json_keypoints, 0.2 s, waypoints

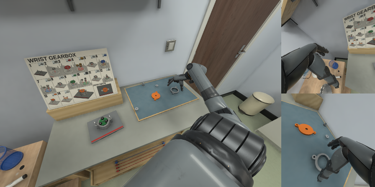R 417 -664 63, 2 -1 -100, 97 24 2, 96, tips 16 -13 122, 29 106 123, 6 107 125, -13 40 67. L 480 217 432, 0 0 -100, -92 -40 0, 96, tips 17 13 122, 29 -106 123, 6 -107 125, -18 -107 121. Base. Head -38 45. Camera 114 -51 603, 55 -44 -71, -62 -78 0
{"right": {"points": [414.2, -662.7, 182.9, 360.4, -677.9, 61.9, 473.0, -649.7, 64.0], "thumb": [16.5, -13.0, 121.8], "index": [29.1, 106.2, 123.2], "middle": [5.6, 107.1, 124.8], "ring": [-13.1, 40.2, 66.7]}, "left": {"points": [480.2, 217.2, 552.0, 426.6, 194.2, 432.2, 533.2, 240.1, 431.9], "thumb": [16.9, 12.6, 122.0], "index": [29.1, -106.0, 123.5], "middle": [5.6, -106.9, 124.6], "ring": [-18.0, -107.0, 121.0]}, "base": [0.0, 0.0, 0.000], "head": [-0.671, 0.786]}

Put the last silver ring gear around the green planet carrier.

{"right": {"points": [413.1, -667.1, 179.0, 358.9, -682.0, 58.2, 471.9, -656.2, 59.9], "thumb": [16.6, -13.3, 121.7], "index": [28.8, 106.4, 123.2], "middle": [5.6, 107.3, 124.8], "ring": [-13.2, 40.2, 66.8]}, "left": {"points": [480.2, 217.9, 551.9, 426.5, 195.1, 432.1, 533.2, 240.7, 431.7]}, "base": [0.0, -0.1, 0.000]}
